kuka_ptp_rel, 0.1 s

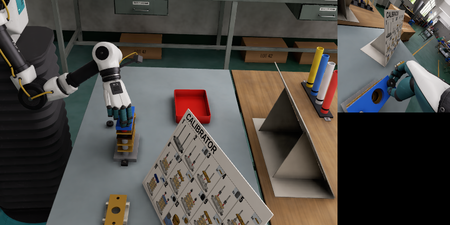R joints 18 13 104 -23 -107 59, 445 -392 965, 0 0 -100, 33 -94 0, 19, tips 15 28 124, 25 63 126, 6 61 125, -10 40 60, -21 40 54. Torso joints 400. Base. Camera 498 -1347 1683, 8 81 -58, 100 -8 3

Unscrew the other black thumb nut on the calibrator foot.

PTP_REL {A1 -1.29, A2 1.15, A3 1.72, A4 2.50, A5 1.48, A6 -2.36}
GRIP(4.0)
